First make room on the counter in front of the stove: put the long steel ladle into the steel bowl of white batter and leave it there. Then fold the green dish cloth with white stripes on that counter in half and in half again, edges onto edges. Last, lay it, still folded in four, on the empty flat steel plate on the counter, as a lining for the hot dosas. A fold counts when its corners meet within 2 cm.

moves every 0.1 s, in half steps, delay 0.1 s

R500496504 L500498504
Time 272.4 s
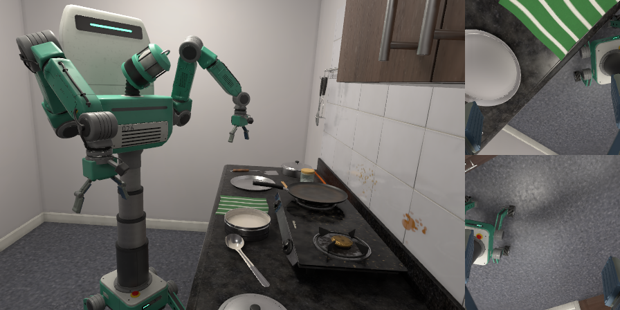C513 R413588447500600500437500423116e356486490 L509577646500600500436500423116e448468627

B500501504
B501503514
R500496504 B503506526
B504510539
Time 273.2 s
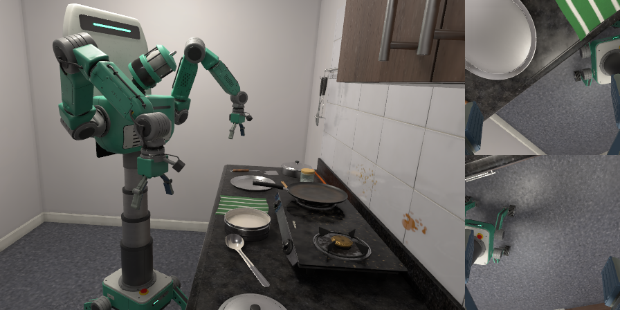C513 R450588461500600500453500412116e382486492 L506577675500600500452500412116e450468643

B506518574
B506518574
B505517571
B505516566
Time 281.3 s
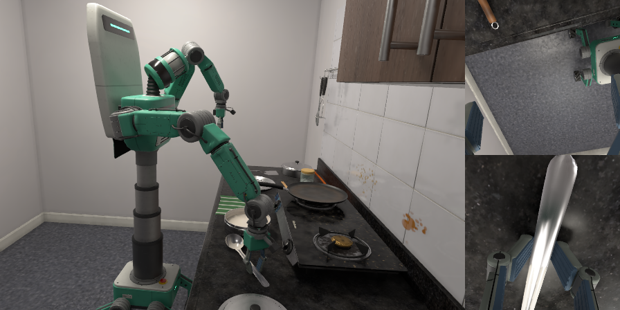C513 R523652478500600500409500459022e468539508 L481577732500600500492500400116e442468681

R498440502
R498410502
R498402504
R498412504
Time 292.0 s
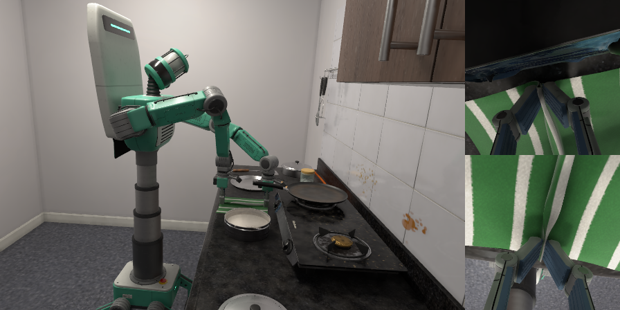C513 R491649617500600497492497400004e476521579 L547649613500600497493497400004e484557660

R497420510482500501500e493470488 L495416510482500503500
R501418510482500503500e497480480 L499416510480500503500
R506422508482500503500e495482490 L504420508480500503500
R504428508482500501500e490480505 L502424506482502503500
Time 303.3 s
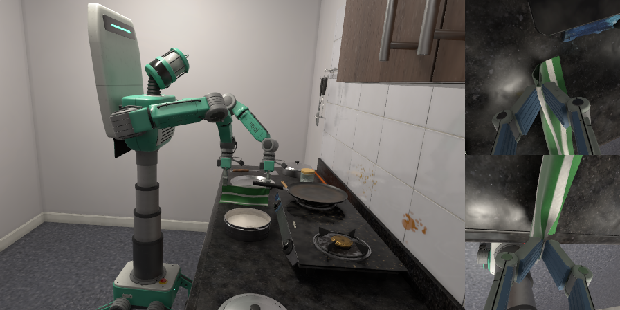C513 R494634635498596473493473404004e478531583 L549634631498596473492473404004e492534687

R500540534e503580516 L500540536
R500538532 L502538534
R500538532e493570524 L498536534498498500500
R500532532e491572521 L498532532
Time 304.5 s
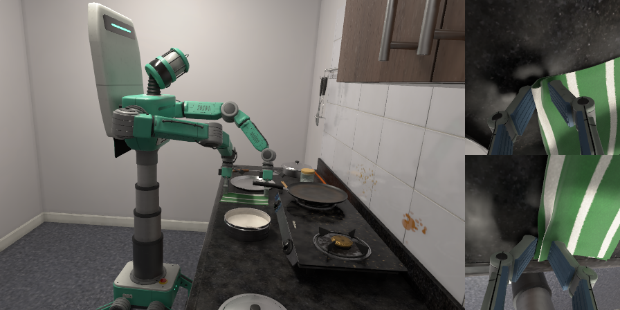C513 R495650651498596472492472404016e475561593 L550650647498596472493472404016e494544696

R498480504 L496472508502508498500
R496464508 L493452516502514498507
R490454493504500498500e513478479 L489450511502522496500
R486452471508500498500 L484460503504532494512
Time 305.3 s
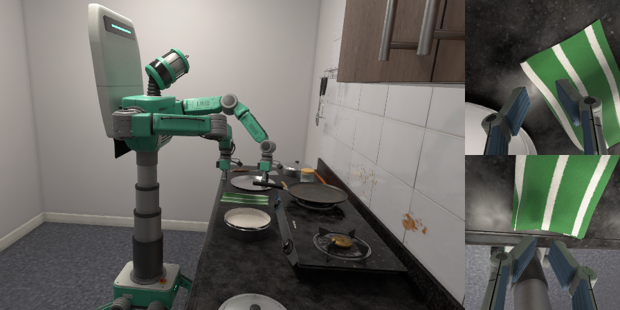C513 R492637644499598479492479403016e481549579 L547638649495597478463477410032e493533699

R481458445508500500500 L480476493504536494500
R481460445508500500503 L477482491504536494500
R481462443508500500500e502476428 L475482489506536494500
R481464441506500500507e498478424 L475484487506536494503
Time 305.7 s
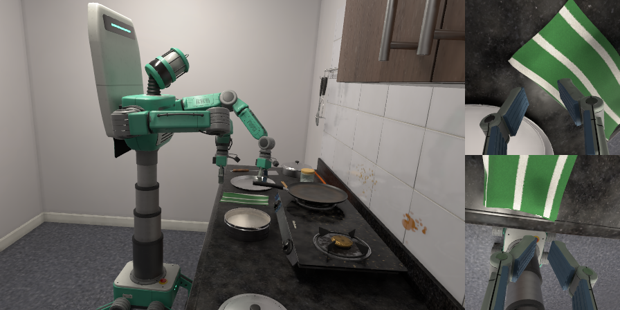C513 R488628633500599486492486401016e483541562 L543633648493598482438482423035e492528699

R484466439506500500500e496482430 L473488484504536496500
R486468437506500500503 L471490482504536496500
R486472437506500500500 L469494480504534494500e499498488
R484476435504500500505 L467498480504534494500e499502490
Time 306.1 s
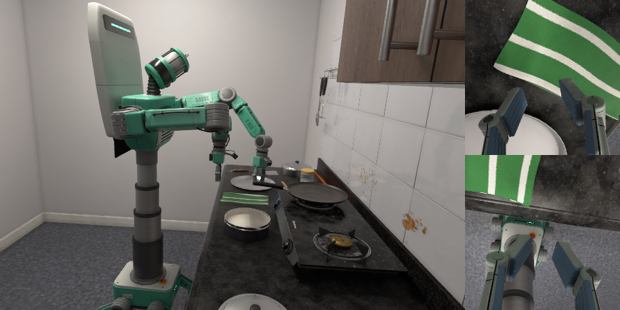C513 R485621620500600492493492401026e482535546 L538631645493599488419487443038e491524696

R486476435504500500500 L469496480504536494500
R486476435504500502503 L469496478504536494500
R486476435504502502500e474490428 L467498476506536494500
R486476435504502500504e470494428 L467498478506536494500
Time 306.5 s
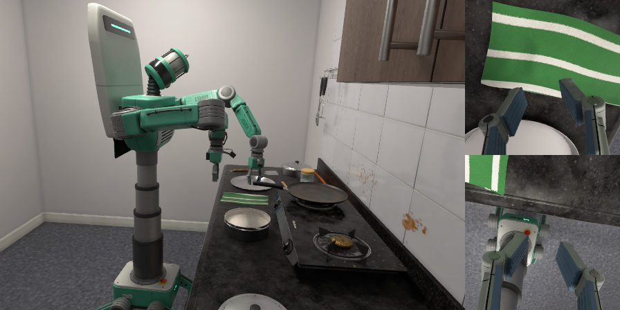C513 R482616606500600496493496400034e477531529 L531631641495600493406493466038e490522694

R486476437e468492430 L467498478504536494500
R485476441502500500503e466492434 L467498478504534494500
R489480451502500500500e469498444 L467500480504536496500
R492484461502500500500e474500458 L471500482504534496500
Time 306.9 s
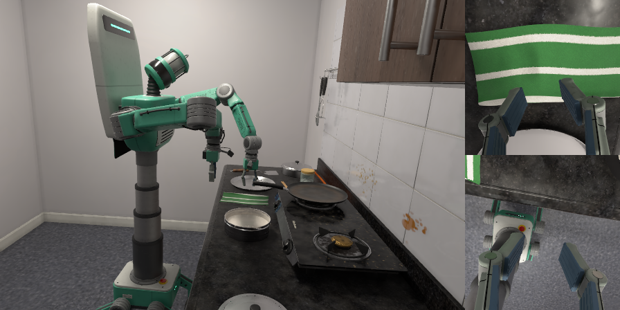C513 R479611592500600499492499400041e470529514 L524632636498600498400498493038e489520688

R495490480e485498477 L481498489502520496500
R496496496
hold
L500498506
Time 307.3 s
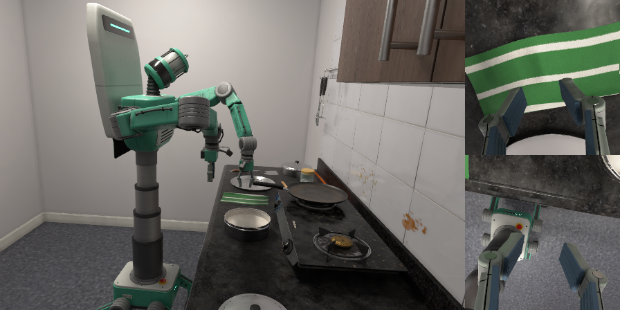C513 R478609586500600500492500400041e466528507 L520632632500600500400500509038e488518685

hold
hold
R498498504
L500498504
R498496504
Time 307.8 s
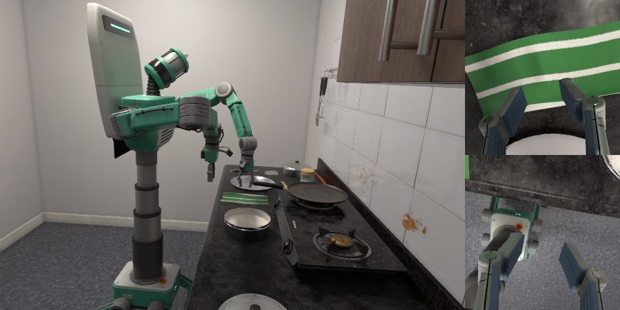C513 R478610587500600500492500400041e467528508 L521632633500600500400500509038e488518685

hold
hold
hold
L498524508
L499550514
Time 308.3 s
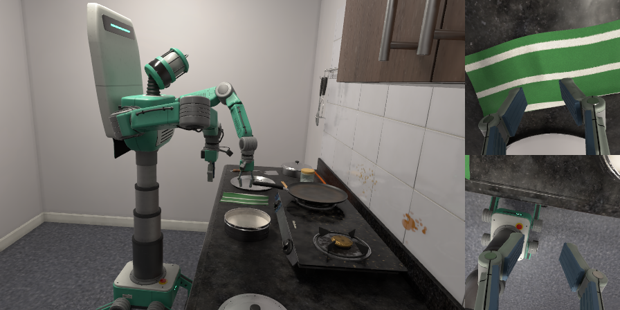C513 R478609587500600500492500400041e467528508 L521632633500600500400500509038e488519686

L501564516
L501560514
L499550512
L500536508
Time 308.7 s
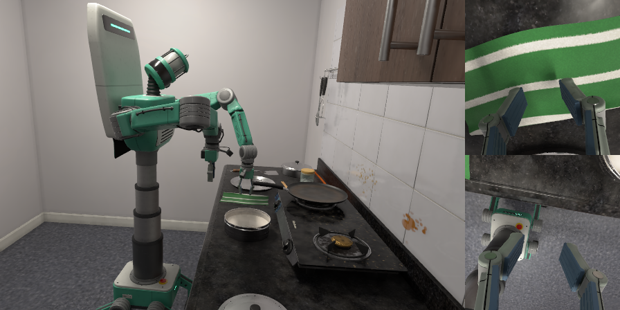C513 R478609587500600500492500400041e467528508 L521645636500600500400500509038e490527684

L498526506
L498518504
L498508502
L498506502500500500490
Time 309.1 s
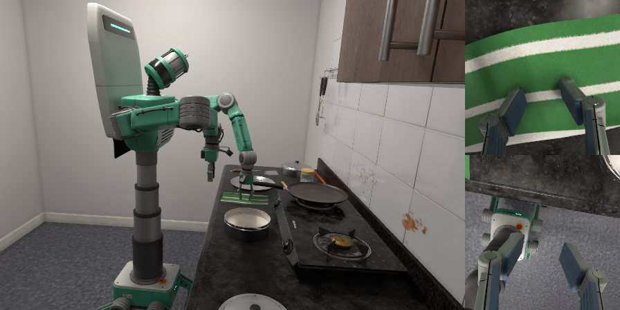C513 R478609587500600500492500400041e467528508 L522651637500600500400500509038e491532683

L498506502500500500490
L498506502500500500490
hold
L496506504500500500490
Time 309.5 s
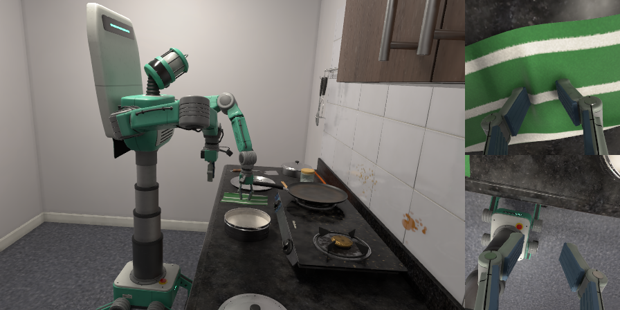C513 R478609587500600500492500400041e467528508 L522651637500600500400500509028e491532683

L496506504500500500490
L496506504500500502490
hold
L496504504500500500490
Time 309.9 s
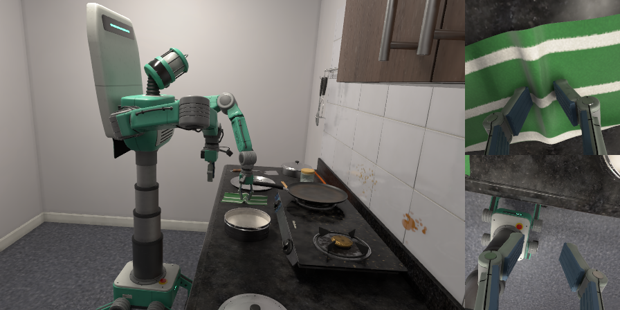C513 R478609587500600500492500400041e467528508 L522651637500600500400500509020e491532683

L496504504500500500490
L496504504500500500491
L496504504500500500490
hold
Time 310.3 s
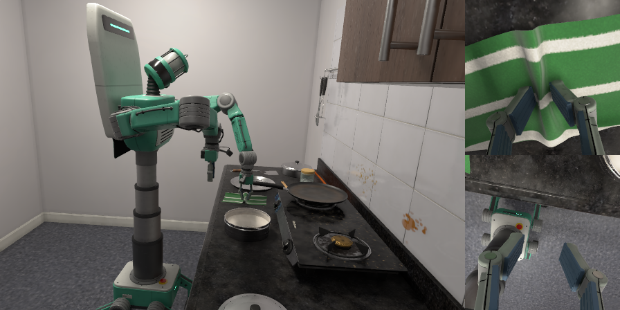C513 R478609587500600500492500400041e467528508 L522651637500600500400500509018e491532683

L498504502500500500495
L498504502500500500495
hold
L498500504
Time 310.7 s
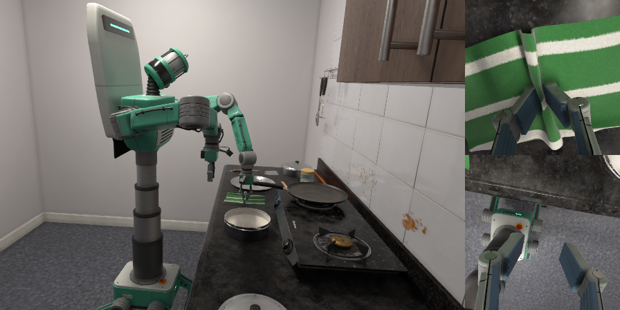C513 R478609587500600500492500400041e467528508 L522651637500600500400500509004e491532683

L506480502500500494500
L514458501499500486490
L518442499497500480500e486448493
L520436499497500480500
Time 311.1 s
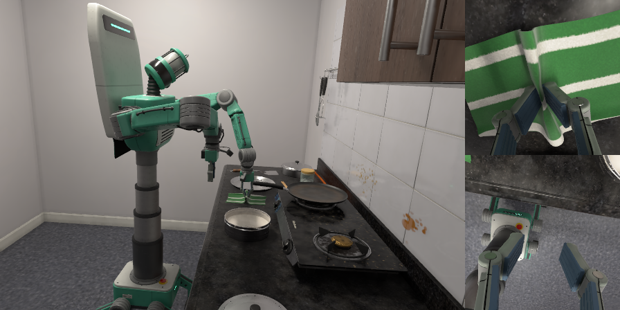C513 R478609587500600500492500400041e467528508 L524646637507600499401507509004e490527682

L526436500499500480500
L532436500499498478500
L532436500499498478500
L532436500499500478500
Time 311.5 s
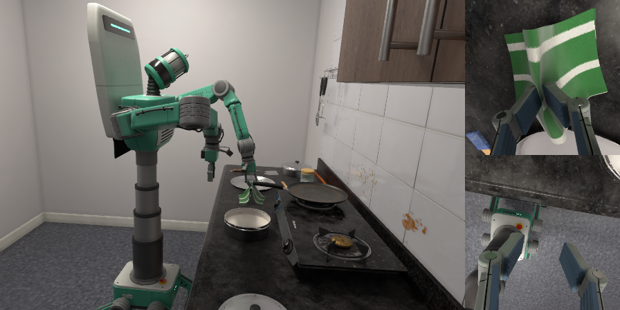C513 R478609587500600500492500400041e467528508 L530633636523597498403523508004e485514678

L532440500497500478500
L528448500497500482500
L514470501499500490500
hold
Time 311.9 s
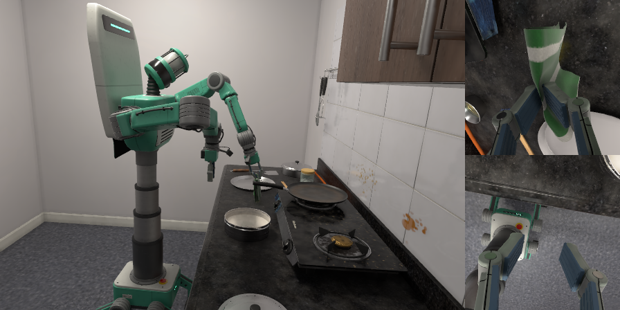C513 R478609587500600500492500400041e467528508 L537621635537593497407537508004e478504673

L498498502
hold
hold
hold
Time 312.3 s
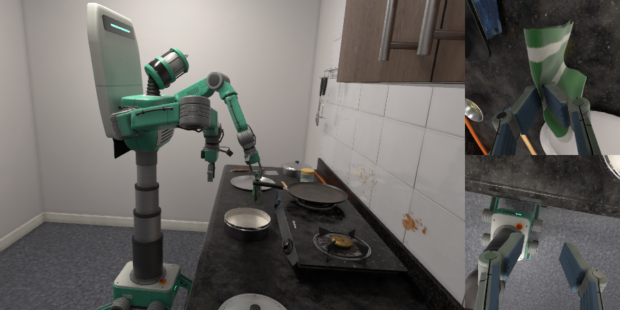C513 R478609587500600500492500400041e467528508 L537621635537593497407537507004e477503672

hold
hold
hold
hold
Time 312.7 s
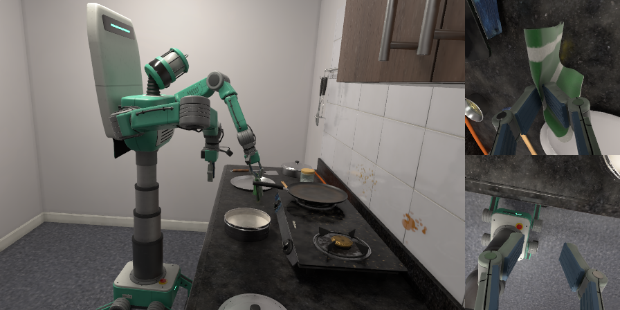C513 R478609587500600500492500400041e467528508 L537621635537593497407537507004e477503672

hold
hold
hold
hold
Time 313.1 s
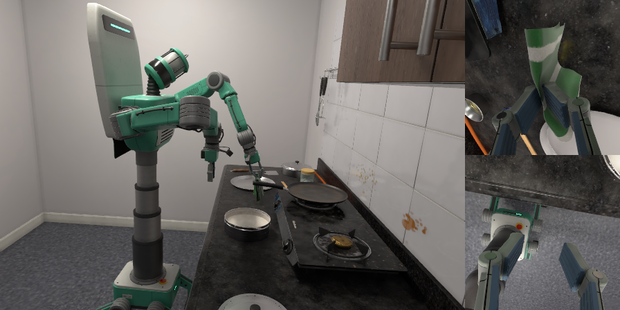C513 R478609587500600500492500400041e467528508 L537621635537593497407537507004e477503672

hold
hold
hold
hold
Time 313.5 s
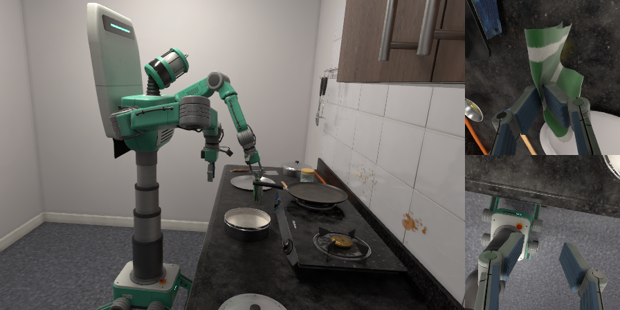C513 R478609587500600500492500400041e467528508 L537621635537593497407537507004e477503672

hold
hold
hold
hold
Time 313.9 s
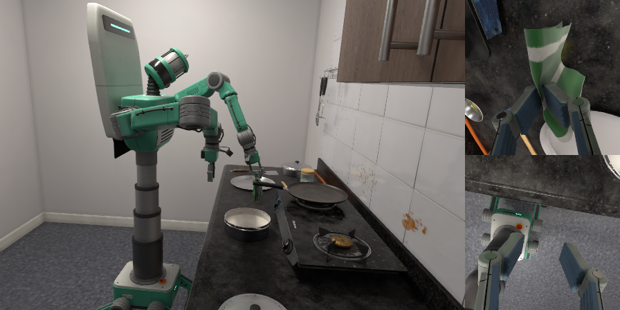C513 R478609587500600500492500400041e467528508 L537621635537593497407537507004e477503672

hold
hold
hold
hold
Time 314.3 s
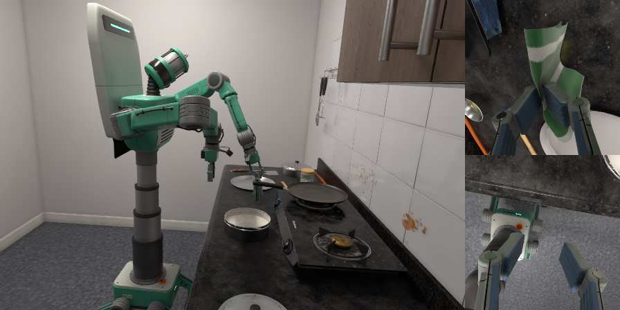C513 R478609587500600500492500400041e467528508 L537621635537593497407537507004e477503672

hold
hold
hold
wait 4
Le517514525
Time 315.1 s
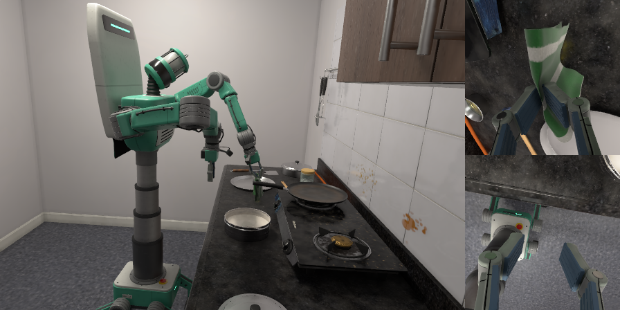C513 R478609587500600500492500400041e467528508 L537621635537593497407537507004e477503672

Le527520548
Le531526556
Le531530556
Le529534554
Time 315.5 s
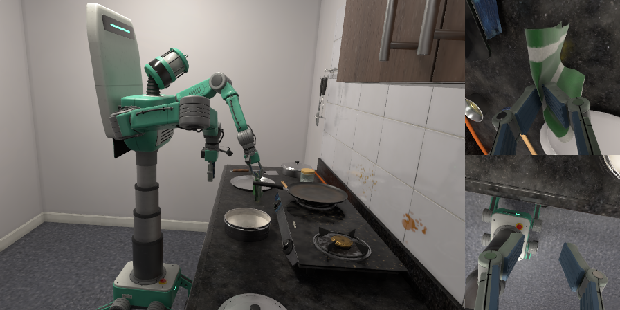C513 R478609587500600500492500400041e467528508 L537621635537593497407537508004e481506680

L486510503e520528535
L466530506e510520501
L444534507e499506480
L430524506e491492475
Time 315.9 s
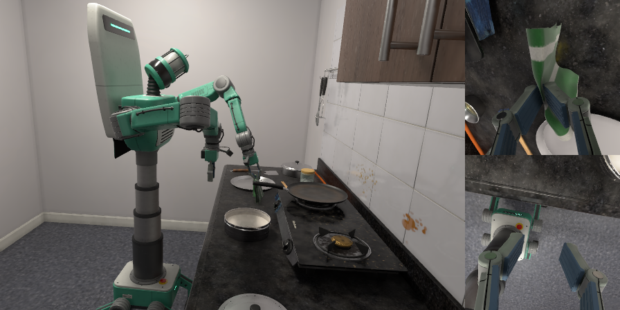C513 R478609587500600500492500400041e467528508 L534624636537593497407537507004e485510686

L427520508502498500500e493494480
L429524508502498502500e502508494
L436534506e510522499
L444540507500500502500
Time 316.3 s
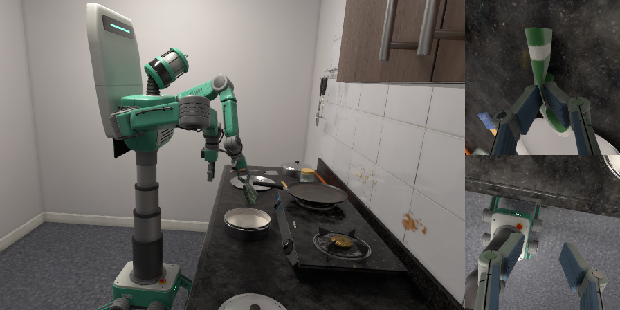C513 R478609587500600500492500400041e467528508 L519630637537593498407537507004e483509683

L448544507
L452546507500500502500
L454544505
L456542505500500502500
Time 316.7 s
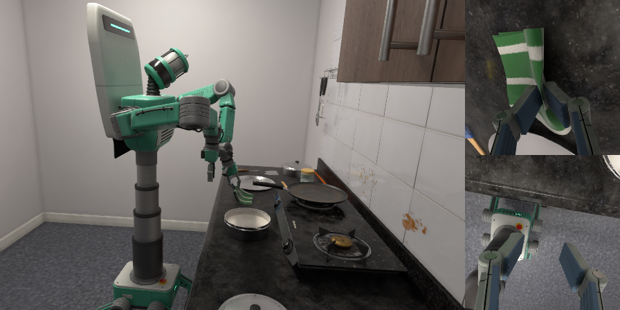C513 R478609587500600500492500400041e467528508 L508640638536593498407536507004e486515681

L460534506
L460526506500500502518
L470516504
hold
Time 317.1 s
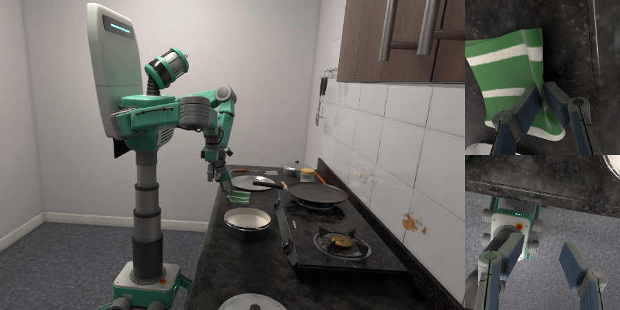C513 R478609587500600500492500400041e467528508 L499648639534594498406534507004e488523680

L496498502
hold
hold
L498498502500500500503
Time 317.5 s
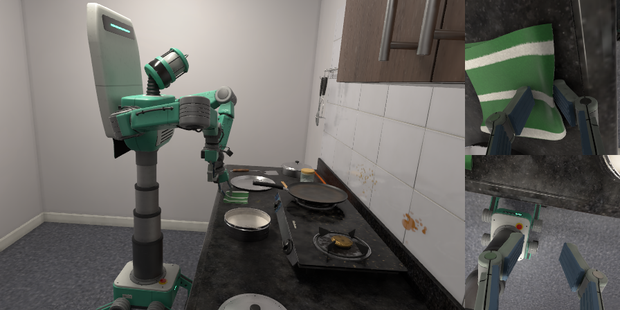C513 R478609587500600500492500400041e467528508 L498649639534594498406534507022e488524679

L494484504500500504500
L486464503501500512507
L488456503503500522500
L498464502502500530506e487460511
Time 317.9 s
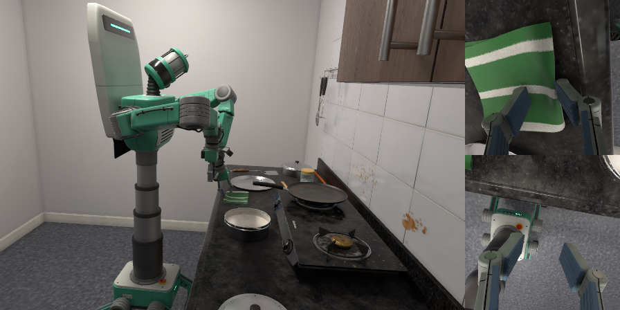C513 R478609587500600500492500400041e467528508 L497646639530595498405530507032e487520680

L506470500502500534500e504488538
L508472500502500536500e520520567
L504480502500500528500e522530563
L498492504499500514500
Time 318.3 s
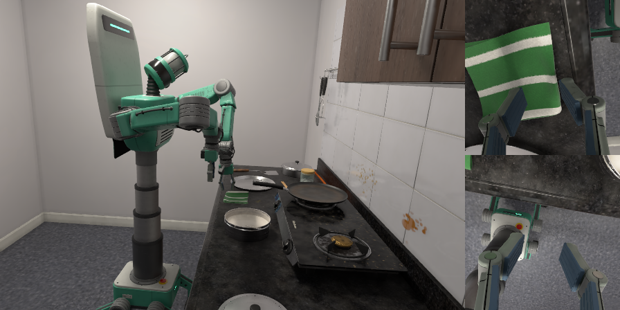C513 R478609587500600500492500400041e467528508 L498639638507600501400507507038e487515687

L498496502
hold
hold
L494514500500502500500
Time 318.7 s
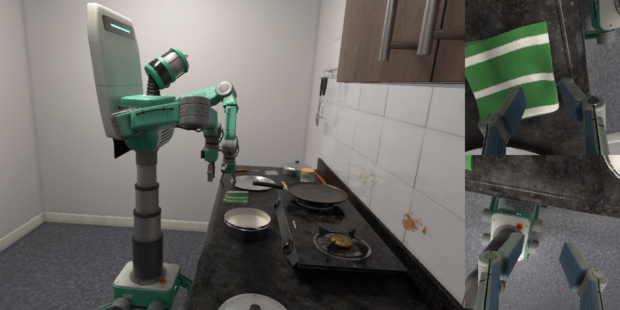C513 R478609587500600500492500400041e467528508 L498638639500600500400500507038e488517691

L490540497500506500500
L488552497500506500500
L490546497500504500500
L494534500500504500500
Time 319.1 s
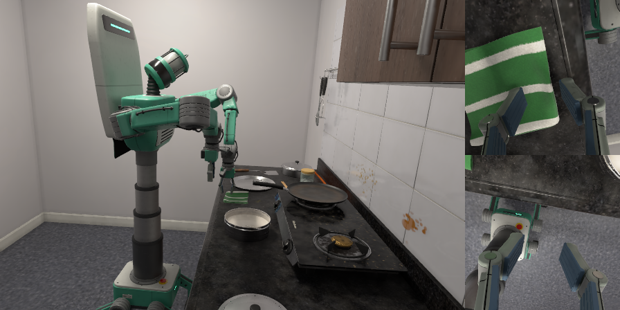C513 R478609587500600500492500400041e467528508 L496646638500600501401500510038e489522687

L496524502
L496514504
L496504504498500500461
L496504504
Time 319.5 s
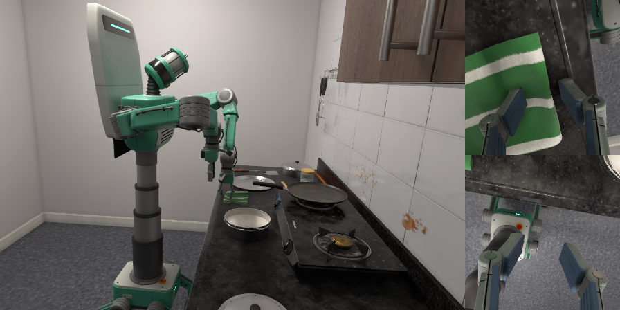C513 R478609587500600500492500400041e467528508 L496651638500600501401500512038e490526684

hold
hold
hold
hold
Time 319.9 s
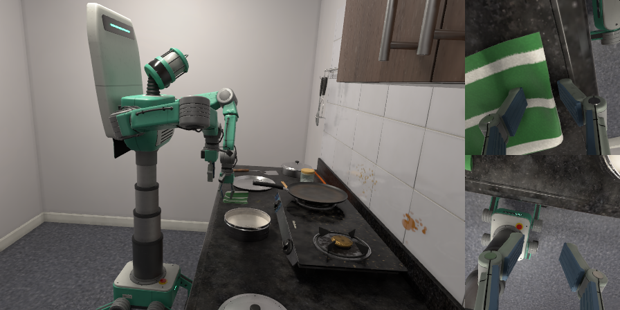C513 R478609587500600500492500400041e467528508 L496651638501600500401501512037e490526685

hold
hold
hold
L500488502
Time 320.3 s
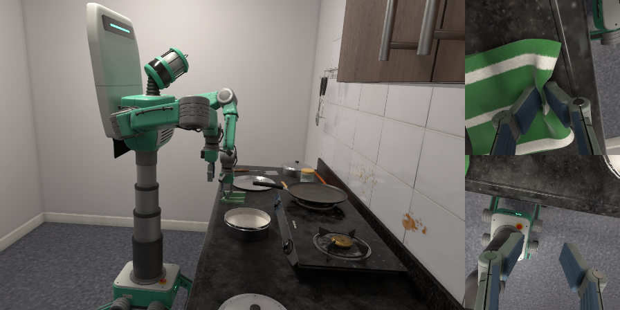C513 R478609587500600500492500400041e467528508 L496651638500600500401501512005e490526685

L508464502e501490524
L518442501e498476532
L524428499500498500500e496470536
L530420498e496472538
